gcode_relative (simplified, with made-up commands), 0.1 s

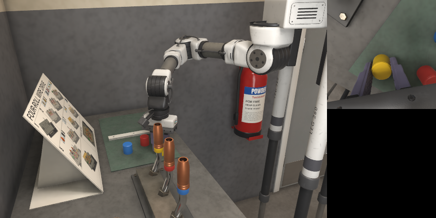R 595 85 25, 0 0 -100, 95 -31 0, 32. Base. Camera 534 868 494, 5 -92 -38, -100 -5 -3

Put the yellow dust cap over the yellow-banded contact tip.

G91 G1 X0.0 Y0.0 Z0.0 A0.0 B0.0 C0.0 S24.2
